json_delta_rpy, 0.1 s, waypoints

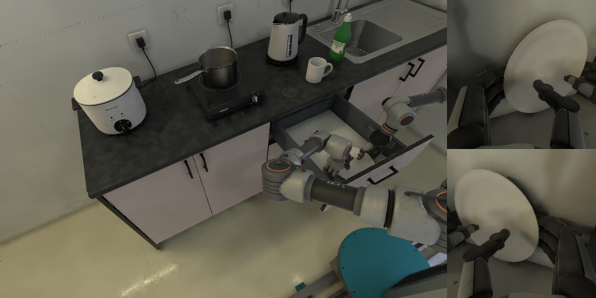R 419 -81 663, 0 37 -93, 0 -93 -37, 40, tips 0 -30 145, 23 28 147, 0 28 147, -23 29 147. L 419 61 663, 0 -38 -93, 0 -93 38, 40, tips 0 30 145, 23 -28 146, 0 -28 147, -23 -28 147. Base. Camera 98 714 1605, 58 -20 -79, -44 -89 -9

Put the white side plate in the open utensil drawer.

{"right": {"position": {"x": 0.1, "y": -4.0, "z": 0.0}, "rotation": {"roll": 0.0, "pitch": -0.2, "yaw": 0.0}, "grip": 0.30, "thumb": {"thumb_x": 0.0, "thumb_y": -0.9, "thumb_z": 0.2}, "index": {"index_x": 0.0, "index_y": -0.1, "index_z": 0.0}, "middle": {"middle_x": 0.0, "middle_y": -2.0, "middle_z": -0.4}, "ring": {"ring_x": 0.0, "ring_y": -0.4, "ring_z": 0.0}}, "left": {"position": {"x": -0.3, "y": 3.0, "z": 0.0}, "rotation": {"roll": 0.0, "pitch": -0.5, "yaw": -0.1}, "grip": 0.31, "thumb": {"thumb_x": 0.0, "thumb_y": 0.4, "thumb_z": 0.1}, "index": {"index_x": 0.0, "index_y": -0.2, "index_z": -0.1}, "middle": {"middle_x": 0.0, "middle_y": 1.7, "middle_z": -0.3}, "ring": {"ring_x": 0.0, "ring_y": -1.3, "ring_z": -0.4}}}
